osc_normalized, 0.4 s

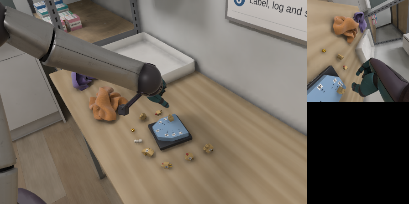R 604 123 85, 49 -16 -86, 31 95 0, 13, tips 15 27 124, 15 66 125, 7 44 74, -10 40 66, -22 39 59. Camera 134 -365 604, 53 60 -60, 68 -72 -12

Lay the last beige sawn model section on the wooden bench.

[-0.031, -0.111, -0.067, 0.010, 0.025, -0.012, 0.73, 0.000, 0.000, 0.000, 0.000, 0.000, 0.000, 0.000, 0.000, 0.000, 0.000, 0.000, 0.000, 0.000, 0.000, 0.000]
